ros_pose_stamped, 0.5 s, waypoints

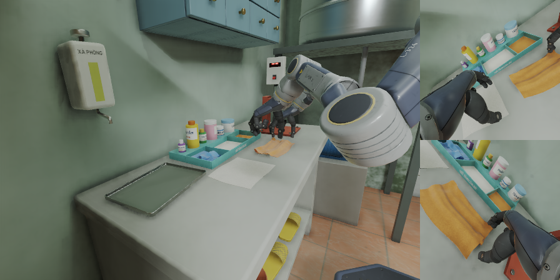R 535 -223 38, 1 2 -100, 95 30 2, 70, tips 15 5 125, 24 89 126, 6 89 125, -10 41 66, -21 39 59. L 502 59 118, 0 -14 -99, -100 6 -1, 70, tips 15 -4 124, 24 -90 125, 6 -89 125, -10 -40 66, -21 -39 59. Base. Camera 250 731 312, 58 -76 -29, -81 -59 -5
right_pose: {position: {x: 0.5352, y: -0.2231, z: 0.0375}, orientation: {x: -0.592, y: -0.806, z: -0.012, w: 0.002}}
right_gripper: {position: 0.0696}
right_thumb: {thumb_x: 0.0151, thumb_y: 0.0046, thumb_z: 0.1245}
right_index: {index_x: 0.0240, index_y: 0.0893, index_z: 0.1255}
right_middle: {middle_x: 0.0063, middle_y: 0.0891, middle_z: 0.1253}
right_ring: {ring_x: -0.0099, ring_y: 0.0406, ring_z: 0.0657}
right_little: {little_x: -0.0209, little_y: 0.0393, little_z: 0.0592}
left_pose: {position: {x: 0.5015, y: 0.0591, z: 0.1176}, orientation: {x: 0.683, y: -0.727, z: 0.053, w: 0.049}}
left_gripper: {position: 0.0702}
left_thumb: {thumb_x: 0.0147, thumb_y: -0.0043, thumb_z: 0.1240}
left_index: {index_x: 0.0241, index_y: -0.0895, index_z: 0.1252}
left_middle: {middle_x: 0.0063, middle_y: -0.0894, middle_z: 0.1251}
left_ring: {ring_x: -0.0099, ring_y: -0.0403, ring_z: 0.0659}
left_little: {little_x: -0.0215, little_y: -0.0392, little_z: 0.0593}
base: {forward: 0.0000, left: 0.0000, turn_left: 0.000}

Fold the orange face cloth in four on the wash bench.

right_pose: {position: {x: 0.5357, y: -0.2233, z: 0.0367}, orientation: {x: -0.591, y: -0.807, z: -0.012, w: -0.002}}
right_gripper: {position: 0.0661}
right_thumb: {thumb_x: 0.0152, thumb_y: 0.0086, thumb_z: 0.1245}
right_index: {index_x: 0.0240, index_y: 0.0854, index_z: 0.1255}
right_middle: {middle_x: 0.0063, middle_y: 0.0852, middle_z: 0.1253}
right_ring: {ring_x: -0.0100, ring_y: 0.0407, ring_z: 0.0649}
right_little: {little_x: -0.0207, little_y: 0.0393, little_z: 0.0593}
left_pose: {position: {x: 0.5013, y: 0.0624, z: 0.1193}, orientation: {x: 0.683, y: -0.727, z: 0.049, w: 0.052}}
left_gripper: {position: 0.0660}
left_thumb: {thumb_x: 0.0147, thumb_y: -0.0093, thumb_z: 0.1240}
left_index: {index_x: 0.0241, index_y: -0.0851, index_z: 0.1251}
left_middle: {middle_x: 0.0063, middle_y: -0.0855, middle_z: 0.1251}
left_ring: {ring_x: -0.0102, ring_y: -0.0405, ring_z: 0.0660}
left_little: {little_x: -0.0214, little_y: -0.0392, little_z: 0.0600}
